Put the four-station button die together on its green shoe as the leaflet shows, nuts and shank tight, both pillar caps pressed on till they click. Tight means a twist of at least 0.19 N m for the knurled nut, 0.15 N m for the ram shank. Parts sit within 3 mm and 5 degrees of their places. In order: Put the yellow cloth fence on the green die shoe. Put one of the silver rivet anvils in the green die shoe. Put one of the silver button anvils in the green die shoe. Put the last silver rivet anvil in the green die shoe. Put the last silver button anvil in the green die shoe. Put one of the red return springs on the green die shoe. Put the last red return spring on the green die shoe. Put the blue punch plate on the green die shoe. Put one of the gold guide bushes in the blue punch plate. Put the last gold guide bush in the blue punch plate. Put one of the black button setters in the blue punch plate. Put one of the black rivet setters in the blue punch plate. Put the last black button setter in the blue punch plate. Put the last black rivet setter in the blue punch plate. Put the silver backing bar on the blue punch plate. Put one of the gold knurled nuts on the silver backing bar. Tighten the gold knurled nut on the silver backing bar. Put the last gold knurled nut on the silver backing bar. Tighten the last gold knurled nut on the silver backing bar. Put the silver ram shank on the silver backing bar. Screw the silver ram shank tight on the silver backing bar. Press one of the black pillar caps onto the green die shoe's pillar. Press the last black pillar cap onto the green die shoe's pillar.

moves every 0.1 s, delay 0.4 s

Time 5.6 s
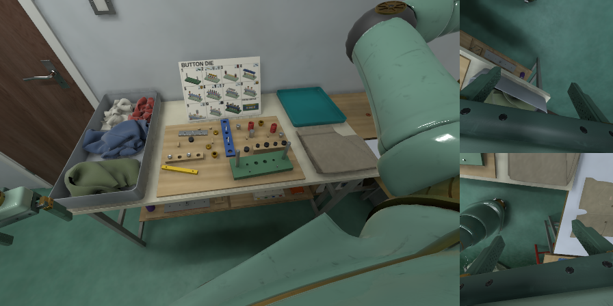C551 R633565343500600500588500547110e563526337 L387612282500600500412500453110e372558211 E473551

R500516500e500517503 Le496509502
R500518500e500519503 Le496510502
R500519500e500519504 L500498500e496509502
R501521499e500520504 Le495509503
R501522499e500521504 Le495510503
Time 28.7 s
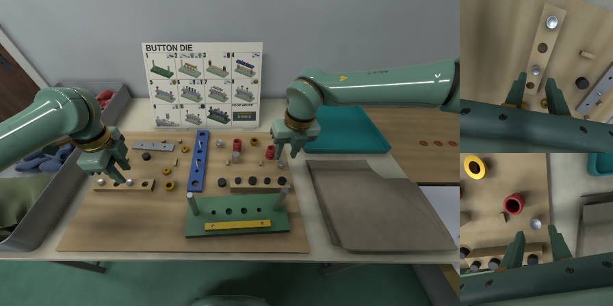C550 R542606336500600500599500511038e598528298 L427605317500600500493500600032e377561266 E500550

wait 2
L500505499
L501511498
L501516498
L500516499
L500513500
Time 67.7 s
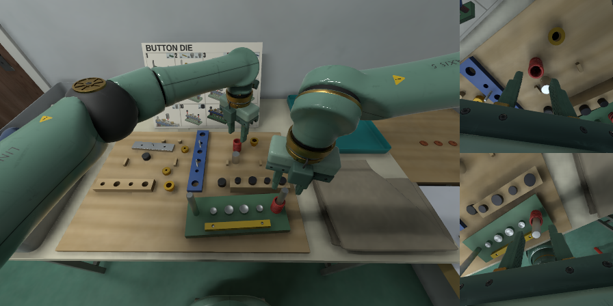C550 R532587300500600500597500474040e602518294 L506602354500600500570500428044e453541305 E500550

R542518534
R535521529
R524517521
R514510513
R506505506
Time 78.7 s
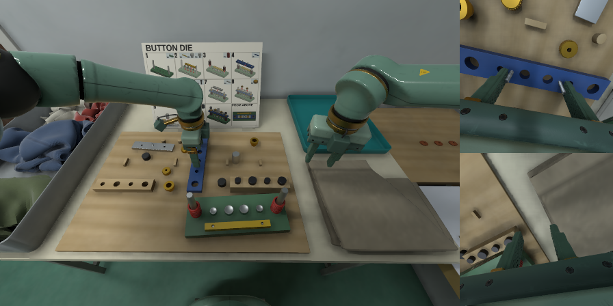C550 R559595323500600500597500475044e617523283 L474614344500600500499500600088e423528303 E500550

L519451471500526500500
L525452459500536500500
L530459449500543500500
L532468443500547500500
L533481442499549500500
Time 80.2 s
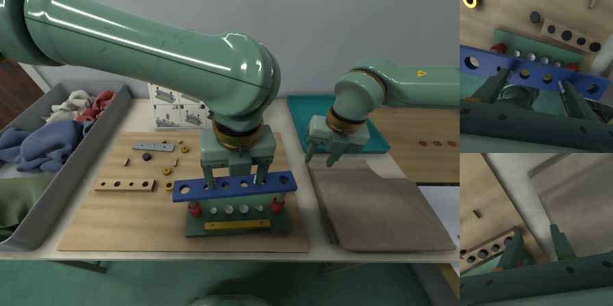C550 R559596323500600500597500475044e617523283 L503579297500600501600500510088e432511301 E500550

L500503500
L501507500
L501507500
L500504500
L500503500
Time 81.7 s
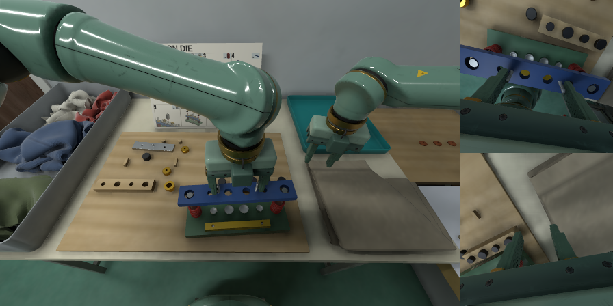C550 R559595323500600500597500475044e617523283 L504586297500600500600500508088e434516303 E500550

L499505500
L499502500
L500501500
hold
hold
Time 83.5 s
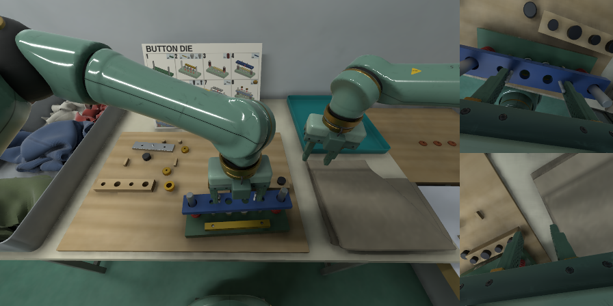C550 R557595325500600500597500475044e614523285 L504596297500600500600500508088e435523304 E500550

R455519547501499500500 L499499500
R460522542 L500495499
R467521534 L500489499
R476516524 L500482499
R485510515 L498478500
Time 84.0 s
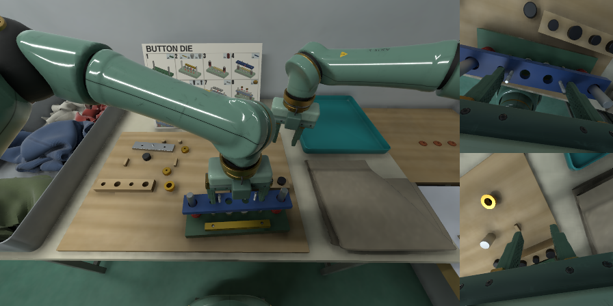C550 R538598345500600499597500475044e592526301 L504596297500600500600500508099e435523304 E500550

R493504508 L493483502
L486489505500500500460
L474495510500500500460
L463501515500500500463
L452510518
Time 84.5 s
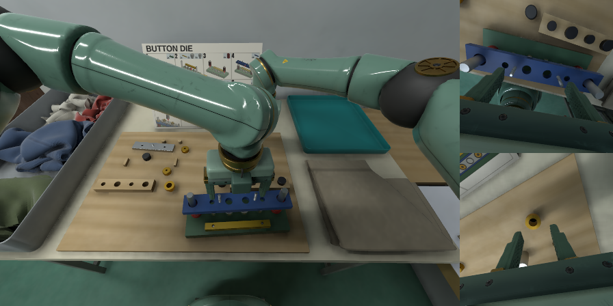C550 R522607361500600499597500476044e567535307 L504590297500600500600500508099e434518303 E500550

L445519520
L441529521
L442535520
L448532519
L457525517
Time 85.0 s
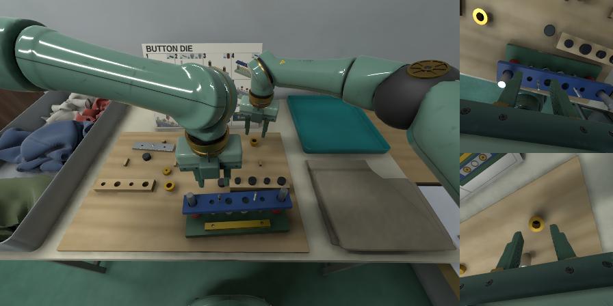C550 R521607362500600500597500476044e566536307 L488589303500600500600500508044e417520300 E500550

L470516513
L481509508
L491504504
hold
hold
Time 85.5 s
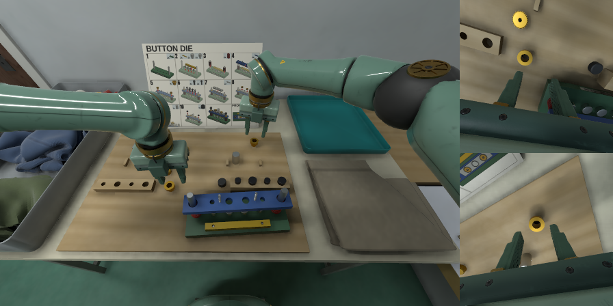C550 R521607362500600500597500476044e567536307 L461604313501600500600500507044e394533290 E500550

hold
hold
R500500500
R500507500500501500500
R500515500
R500519500
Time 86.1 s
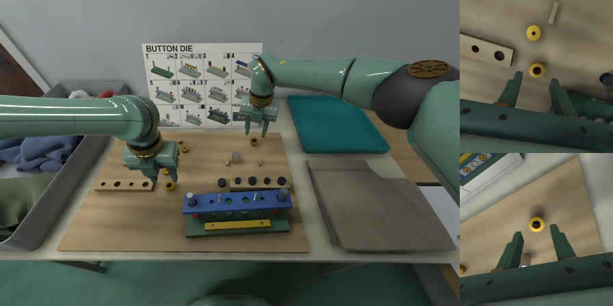C550 R521607362500600500597500476044e566536307 L455607315500600500600500508044e391535288 E500550

R501517500
R501513499
R501508500
R500504500
R500501500500500500460
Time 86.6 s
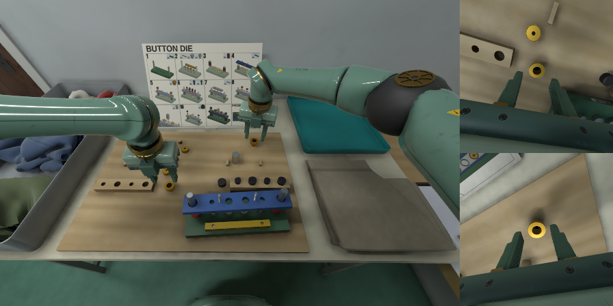C550 R521614362500600500597500475044e565539307 L455607315500600500600500508044e391535288 E500550

R500500500500500500460
R500500500500500500464
hold
R500499499
R500495499
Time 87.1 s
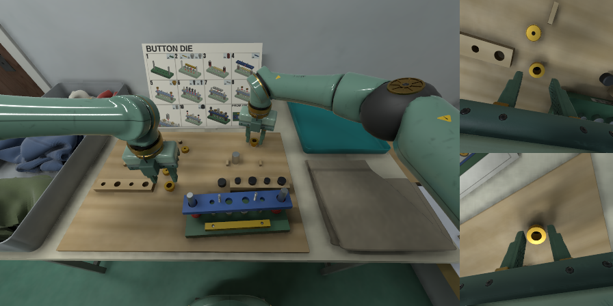C550 R522617362500600500597500475029e564542307 L455607315500600500600500508044e391535288 E500550

R501489498
R502479489
R503471476
R505463459
R507458444
R509455436
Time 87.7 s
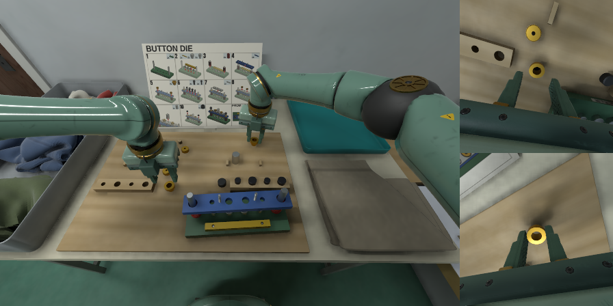C550 R522615362500600500597500475029e565540307 L455607315500600500600500508044e391535288 E500550

R509455433498499500500
R509462431
R509472431
R508484434
R506492440499499499500
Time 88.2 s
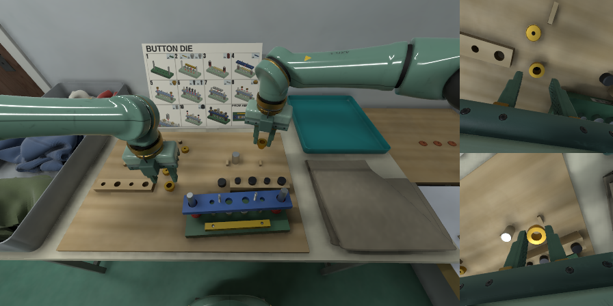C550 R525596340500600501597500475029e585524303 L455607315500600500600500508044e390535288 E500550

R505497456
R504498473499500500500
R502499487
hold
hold
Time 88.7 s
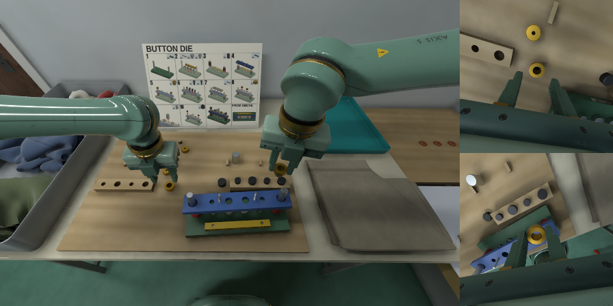C550 R529584306500600501597500476029e599515294 L455607315500600500600500508044e390535288 E500550

hold
R501502500
R501504500
R501504500
R500503500
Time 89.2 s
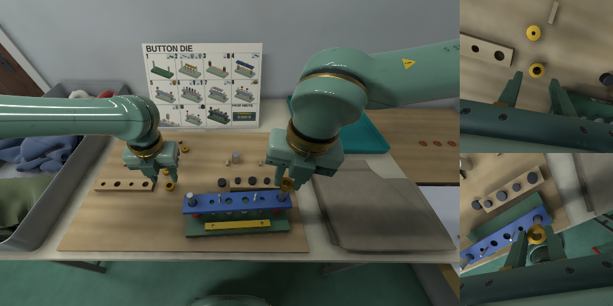C550 R530583299500600500597500476029e601515293 L455607315500600500600500508044e391535288 E500550

R500503500
R500503499
R500503499
R499504500
R499505499
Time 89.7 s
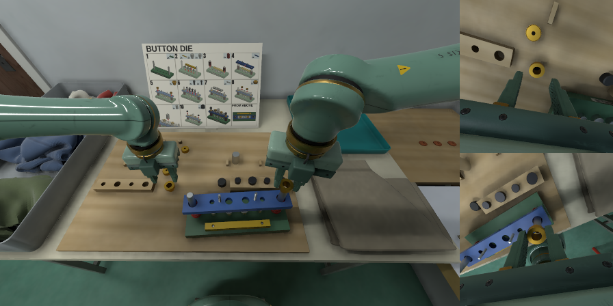C550 R531585299500600500597500476029e601516293 L455607315500600500600500508044e391535288 E500550

R500507499
R500509499
R499511499
R499512498
R499512498
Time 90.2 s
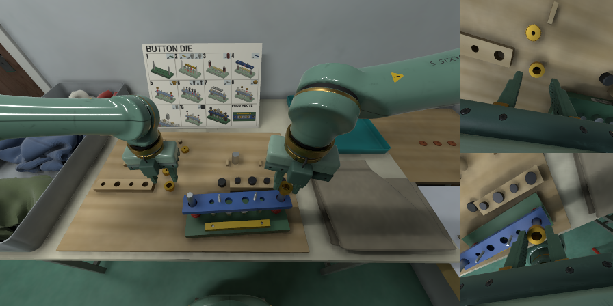C550 R531588299500600500597499476029e601517294 L455607315500600500600500508044e390535288 E500550

R499509499
R500505499
R500503499
R500503499
R501503499
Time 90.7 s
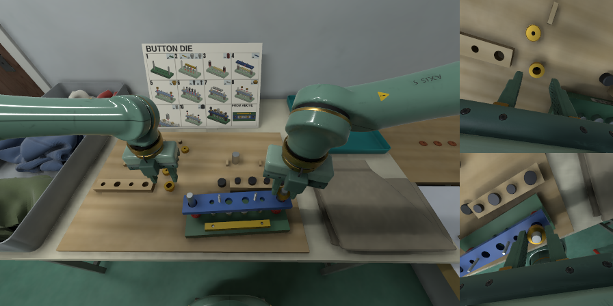C550 R531594299500600500597500476029e601521295 L455607315500600500600500508044e390535288 E500550

R501503499
hold
hold
hold
R500501498
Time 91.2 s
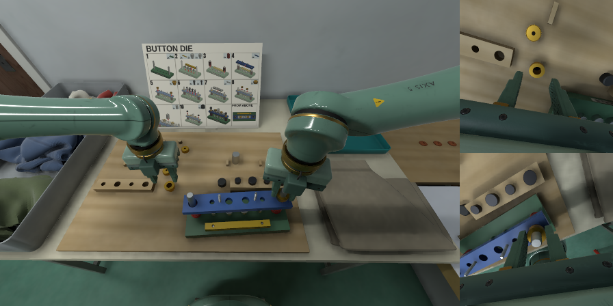C550 R531596299500600500597500477029e601522295 L455607315500600500600500508044e391535288 E500550

R500504498 L500501500
R500506498 L500507500
R500505498 L499514499
R499503498 L499517499
R499501498500500500515 L500516500
R500500498500500500511 L500513500
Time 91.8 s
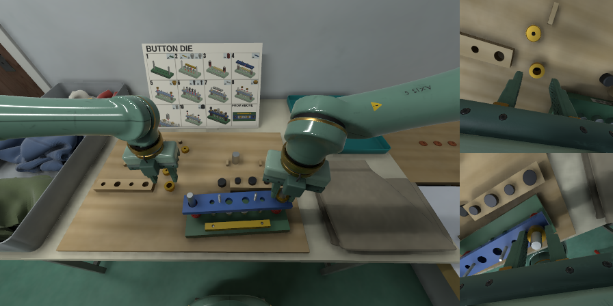C550 R531597299500600500597500476029e601523295 L455607315500600500600500508044e391536288 E500550

R500500499 L500510500
hold
R500499500 L500501500500501500460
R500494499 L500500500500501500460
R500490500 L500500500500500500470
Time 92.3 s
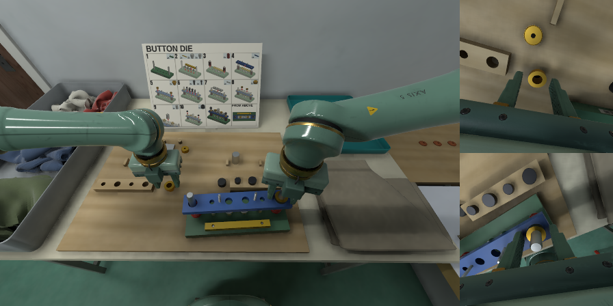C550 R531599299500600500597500476040e600524296 L455615316500600500600500508044e391540288 E500550

R501487503500502500500
R502488508500505500500 L500499500
R506493516500512500500 L501495500
R509500526500520500500 L501489500
R513508533500527500500 L500480501
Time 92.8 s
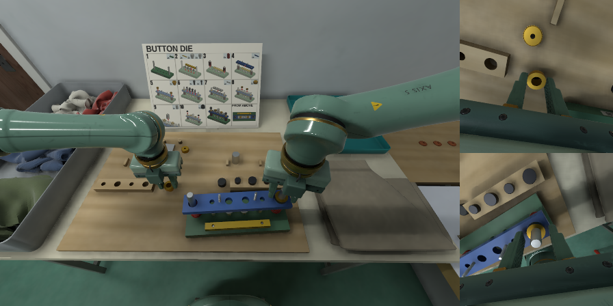C550 R531596299500600500597500476040e601523296 L455616316500600500600500507029e391541288 E500550

R514514534500528500500 L501471500
R511519527500522500500 L506463495
R507521518500514500500 L513456487e504469502
R503516509501507500500 L524451477e513462506
R500509503 L533449470
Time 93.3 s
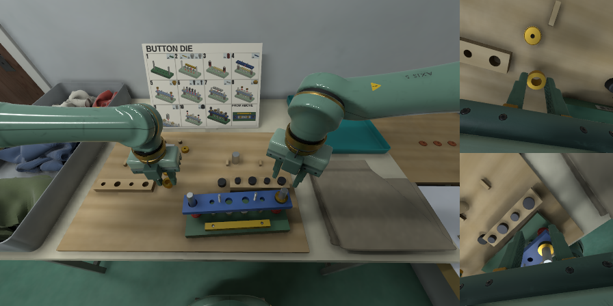C550 R535596311500600499584500446040e603523294 L455611316500600500600500507029e391539288 E500550

L537457466499499500500
L535471466499499500500
R500500499 L529485471
L522494478
L513499486
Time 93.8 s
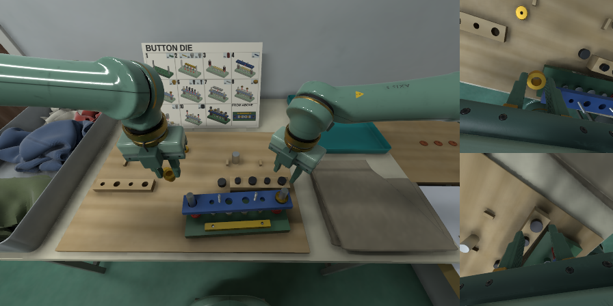C550 R537603318500600500573500432040e603529295 L466586306500600501600500507029e395522290 E500550

L506500493
hold
hold
hold
L500503500
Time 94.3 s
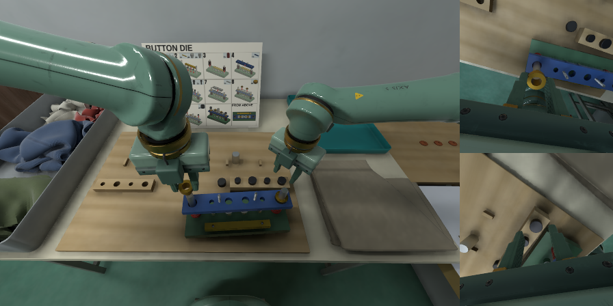C550 R537603317500600500573500432040e603529295 L478581295500600500600500508029e407512294 E500550

L500506499
L500506499
L501505500
L501504500
L500504499
L499504500
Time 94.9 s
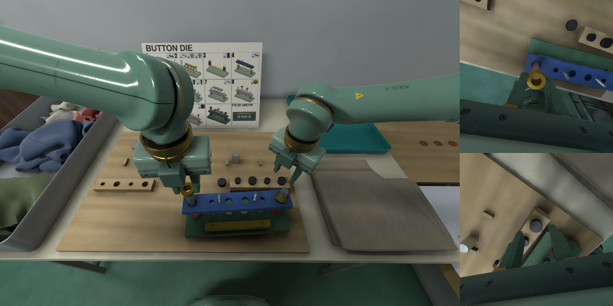C550 R537603317500600500573500432040e603529295 L478582294500600500600500508029e407513294 E500550

L499504500
L500505500
L500506499
L500509500
L500511500
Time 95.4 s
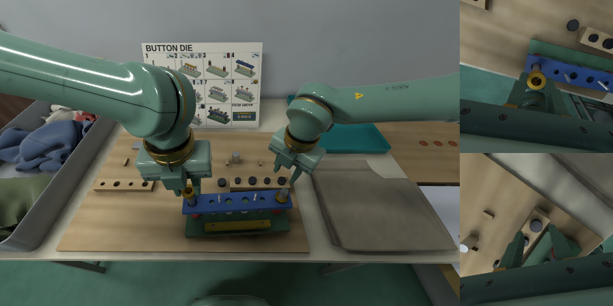C550 R537603318500600500573500432040e603529295 L478585295500600500600500508029e408515295 E500550

L500512500
L501511500
L501508500
L500506500
L500505500
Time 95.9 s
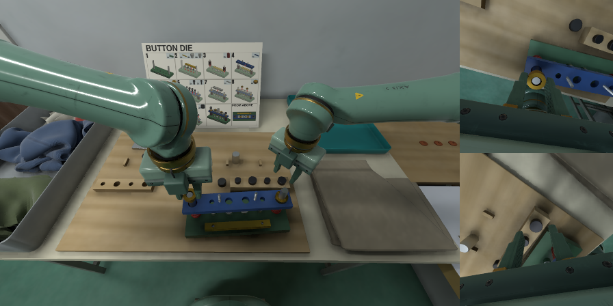C550 R537603318500600500573500432040e604529295 L478590295500600500600500508029e408518296 E500550

L500504499
L500504499
L500504499
hold
hold
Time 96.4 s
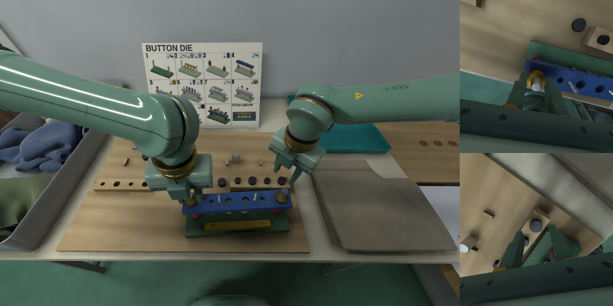C550 R537603317500600500573500432040e603529295 L478594295500600500600500508029e408522297 E500550

hold
R499505499500503500500 L500502499
R499510499500505500500 L500504499
R500514500500504500500 L500505499
R501515499 L499504500
R500512498 L499503500
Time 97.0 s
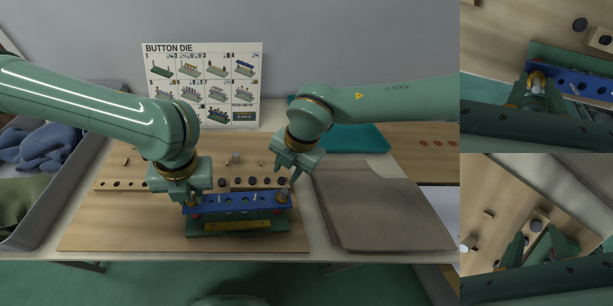C550 R537603317500600500573500432040e603529295 L478595295500600500600500508029e408523297 E500550

R500508499 L499502500500499500515
R500504499 L499501499500499500511
R500502500500500500460
hold
hold
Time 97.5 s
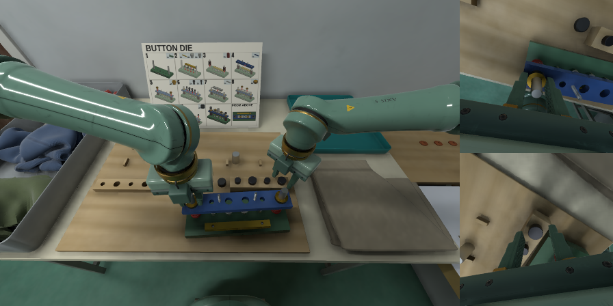C550 R537610317500600500570500428040e603533296 L478597295500600500600500508029e408524298 E500550

hold
hold
hold
hold
hold
